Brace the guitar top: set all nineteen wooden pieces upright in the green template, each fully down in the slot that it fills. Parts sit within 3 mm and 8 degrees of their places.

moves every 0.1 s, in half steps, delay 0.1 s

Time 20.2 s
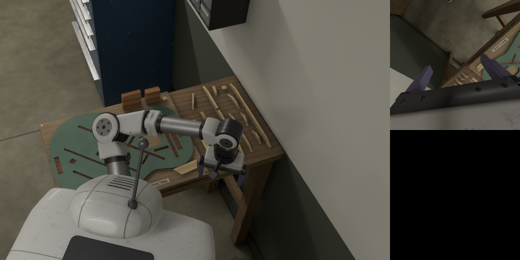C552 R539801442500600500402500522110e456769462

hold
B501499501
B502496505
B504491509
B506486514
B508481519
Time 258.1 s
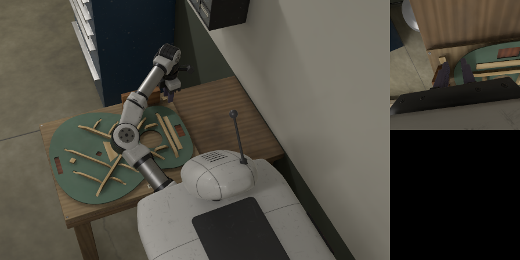C552 R495842563500600499548499412027e464805482

R481518531
R489518516
R496514504
R498508500
hold
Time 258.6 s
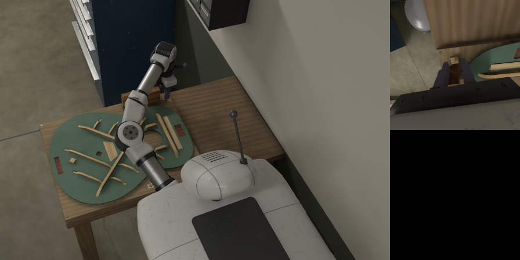C552 R492846567500600500549500413027e465807484

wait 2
R500502500
R500506500
R498510500
R498510500
R500510500
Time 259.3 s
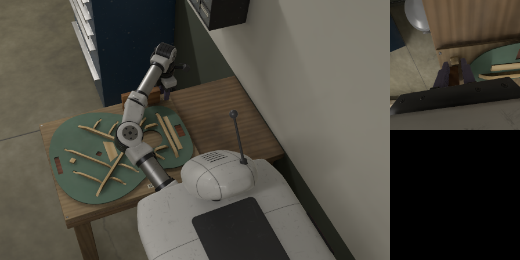C552 R492847567500600500548500413027e465808484

R500510500
R500510500
R500510500
R500510500
R500510500
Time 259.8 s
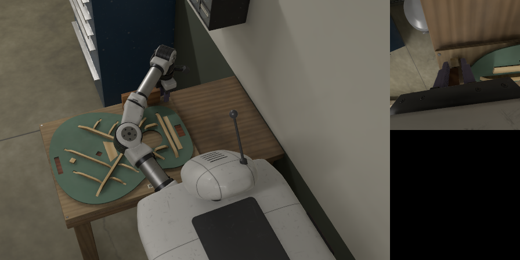C552 R492850567500600500549500413027e464809484

R500508500
hold
hold
R500500500500500500473
hold
hold
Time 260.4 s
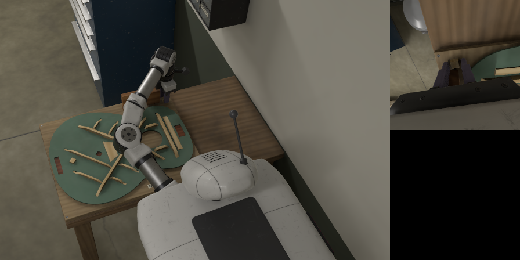C552 R492851567500600500549500413026e464810484

hold
hold
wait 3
R500494500
R500486500
R502474498
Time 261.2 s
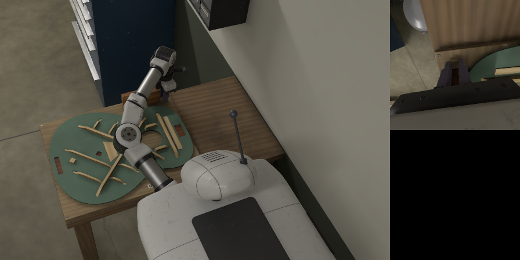C552 R492850567500600500549500413017e464809484

R504466492
R513468475
R520476457
R527488437
R523498425500496500500
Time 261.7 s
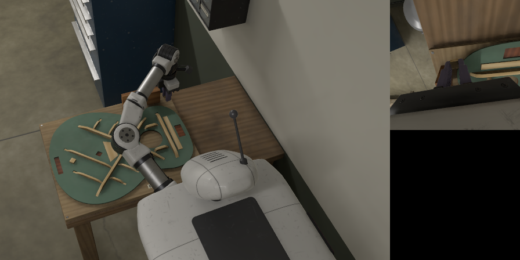C552 R496843558499600500549501413017e461805478

R501500420498492500500
R477498421498486498500
R455498428498482498500
R441500435498480500500
R432500441498480500500
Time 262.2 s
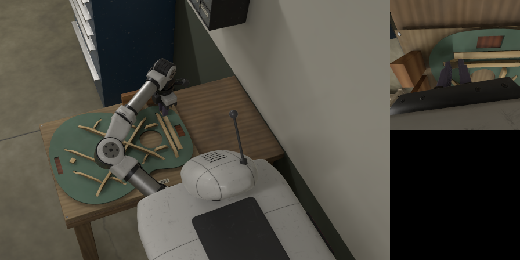C552 R489843538500600500560500420017e449804460

R430500441500480500500
R430500443500480500500
R432498443498480500500
R432500445498480500500
R432500445500480500500
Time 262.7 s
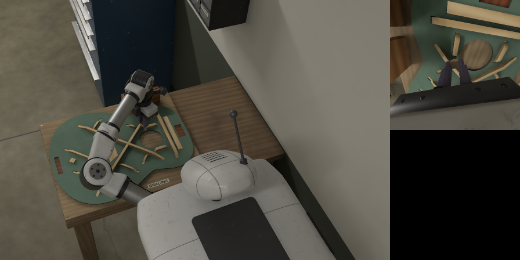C552 R470843523500600500573500432017e442805441

R430500443500480500500
R432500443500480500500
R432500443498480500500
R432500443498480500500
R432498443500480500500
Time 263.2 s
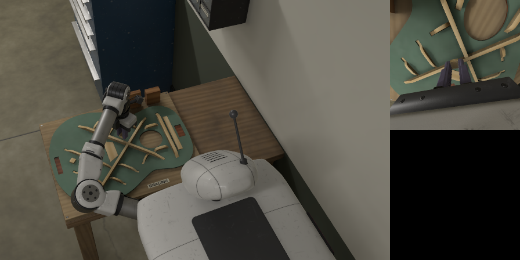C552 R452843508500600500585499447017e439806422

R434498445500480502500
R442500451500482502500
R450504460500486500500
R461510470500488500500
R473518479498492500500
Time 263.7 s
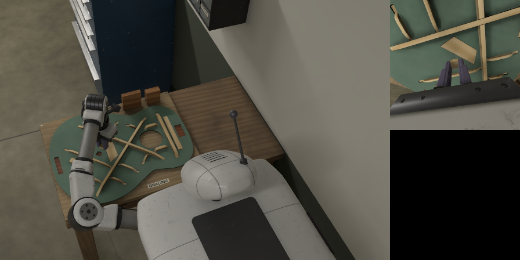C552 R437843496500600500592500461017e439808410

R486520489
R494516496
R500512500
R500508500
R500506500
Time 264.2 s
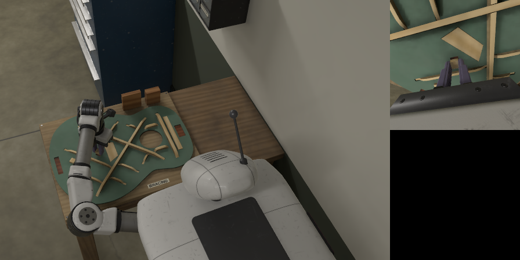C552 R435847495500600499593500462017e439810408

R500504500
R500504500
R500504500
hold
hold
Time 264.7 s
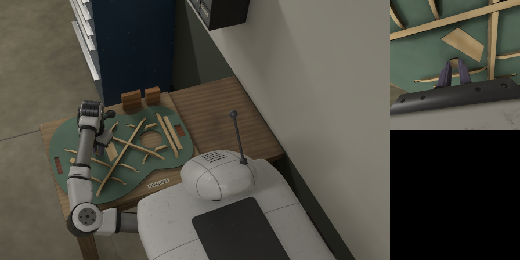C552 R435848495500600499593500462017e439811408

hold
hold
R502500502500498500500
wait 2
R500502500
hold
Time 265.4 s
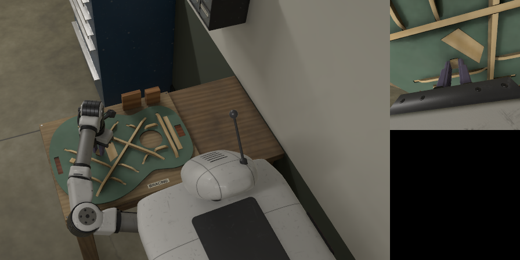C552 R435848495500600499593500463017e439811408

R500504500
hold
R498502500
R500502500
R500504500
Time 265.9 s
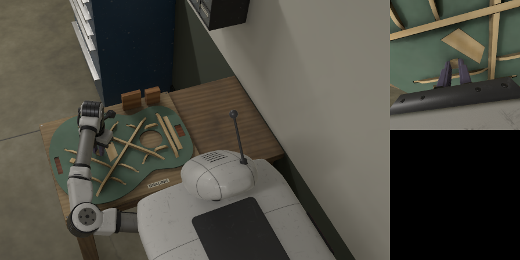C552 R435849495500600499593500463017e439811408

hold
hold
R500504502
hold
hold
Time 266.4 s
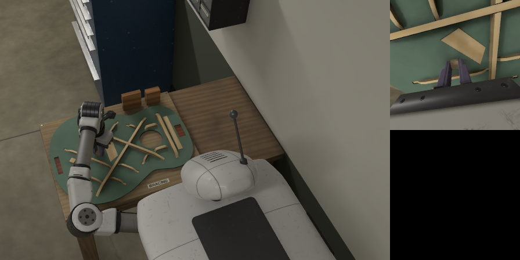C552 R435850495500600499593500463017e439811408

R500504500
hold
R500504500
hold
R500504500
hold
R500500500
hold
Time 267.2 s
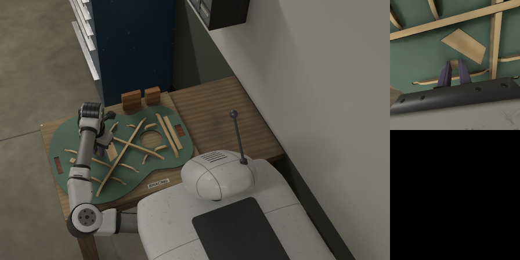C552 R435850495500600499593500463017e439812408

hold
hold
hold
hold
R500500500500500500514
R500500500500500500507
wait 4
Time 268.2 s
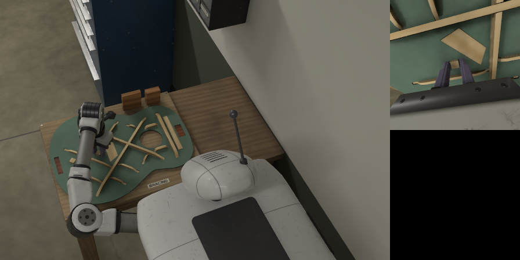C552 R435850495500600499593500463024e439812408

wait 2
R500494502
R500484502
R502470502
R506462506500502500500
R515458521500508500500
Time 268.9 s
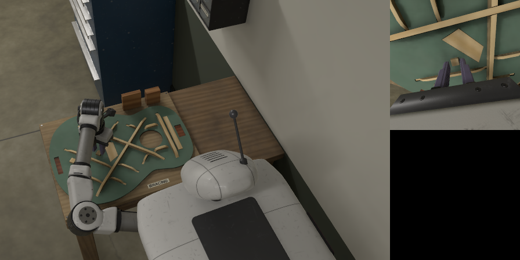C552 R436845496500600499593500462024e439809410

R524460537500516500500
R536464554500522500500
R543470566502524500513
R547474572502526500500
R547474572500528500500
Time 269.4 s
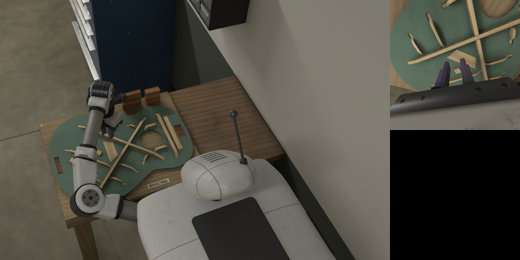C552 R445835510500600500583500445024e440804425

R547476572500528500500
R547476572500526500500
R549480572500526500500
R551484574502526500500
R549490576502524500500
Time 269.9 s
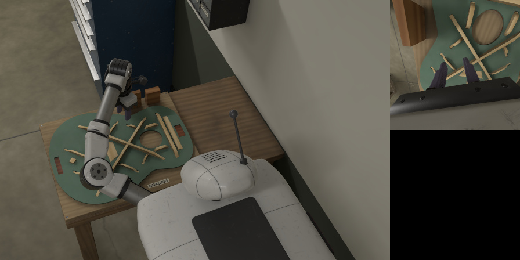C552 R460829532500600500565500424037e445801447

R549494576500522500500
R549496576500522500500
R549498576502522500500
R547500578502520500500
R545500576502520500500
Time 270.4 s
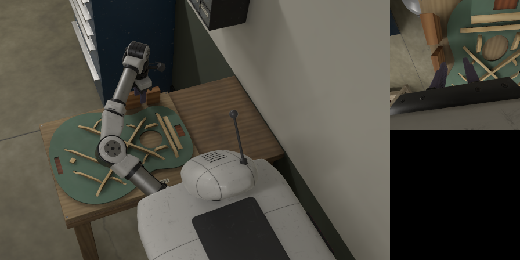C552 R473828552501600500549499413037e455801468

R541500568502518500500
R534502555500516500500
R524514539500512502500
R515524525
R506522510502502500500
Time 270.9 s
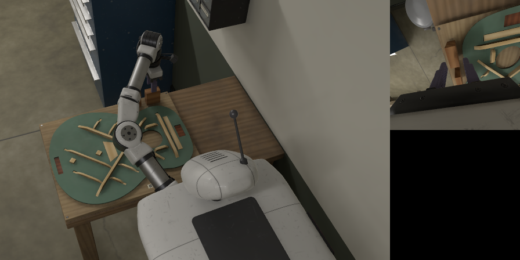C552 R480832564500600499539500408037e465802481

R502514504
R500508500
hold
hold
hold
hold
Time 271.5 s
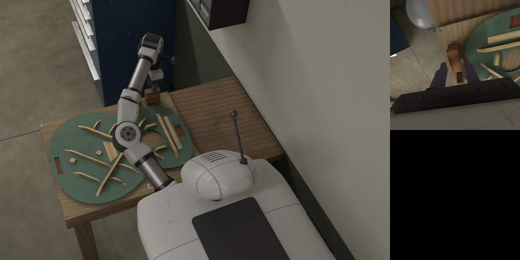C552 R480833564500600500539500408037e464803480

R500504500
R500508500
R500510500
R500510500
R500510500
R500510500
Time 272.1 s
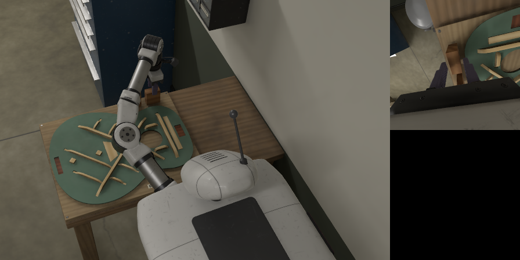C552 R480836564500600500539500408037e463804480

R500510500
R500510500
R500510500
R500510500
R500512500
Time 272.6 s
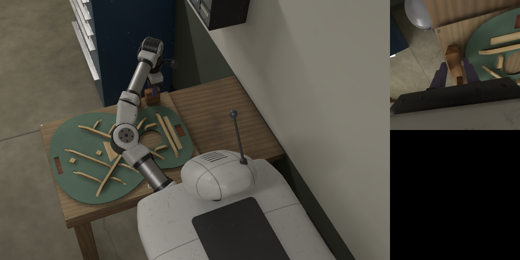C552 R480838564500600500539500408037e462806480

R500512500
R500510500
R500510500
R500510500
R500512500
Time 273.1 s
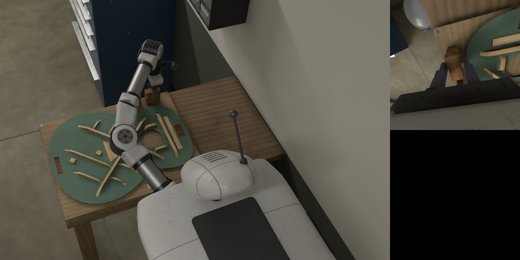C552 R480841564500600500539500408037e461807480

R500510500
R498510500
R498510498
R500512498
R500510500
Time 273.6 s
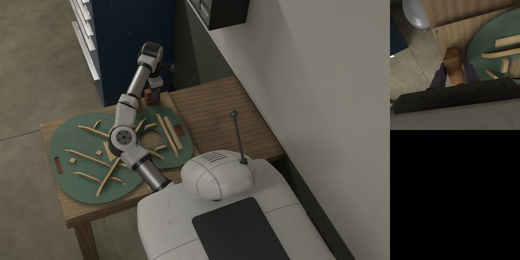C552 R480844564500600500539500408037e460808479

R500510500
R500510500
R500512500
R500512500
R500510500
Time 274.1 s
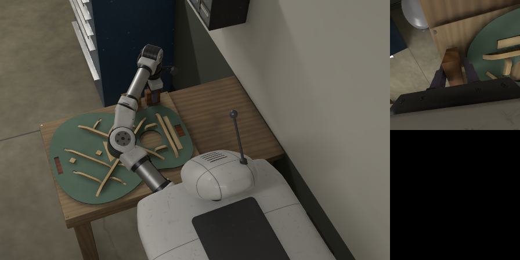C552 R480847564500600500539500408037e459810479

R502510500
R502510500
hold
hold
R500500500500500500463
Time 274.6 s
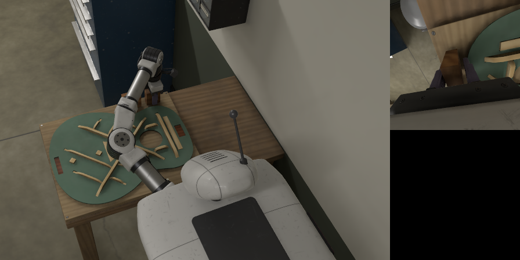C552 R480849564500600500539500408037e459811479

hold
hold
hold
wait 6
R500492500
R500482500
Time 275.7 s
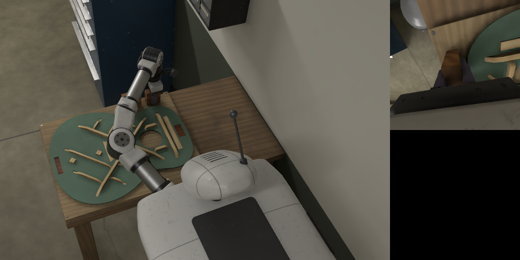C552 R480849564500600500539500408025e459810479

R500470500
R502464496500496500500
R508468490500488500500
R513478483500480500500
R517488477500472500500
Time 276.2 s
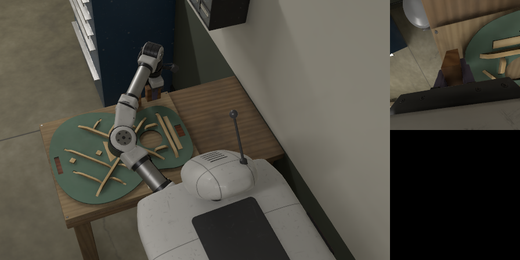C552 R482841562500600500544500410025e460806478

R521496473500468500500
R523500471500466500500
R523500471500464500500
R521498471498464500500
R523498471498466498500
